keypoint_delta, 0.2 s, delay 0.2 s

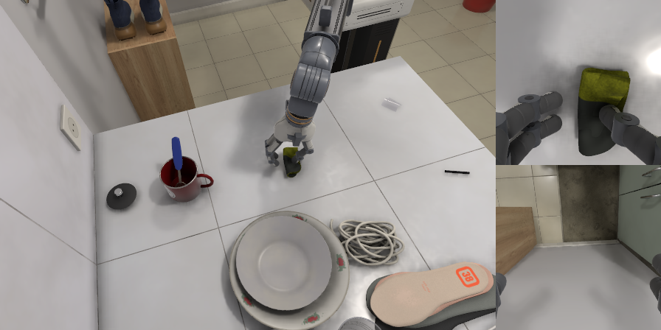R -360 439 959, 0 100 0, 29 0 -96, 126, tips 0 -75 146, 12 74 147, -12 74 147. L 54 668 477, -16 99 -1, 99 16 4, 33, tips 0 28 146, 12 -22 147, -12 -22 146. Camera 696, -5 82 57, 100 6 0

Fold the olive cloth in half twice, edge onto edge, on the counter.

R500500499500500501500501501 L528505502443495496457476497t500496501i500500500m500500500
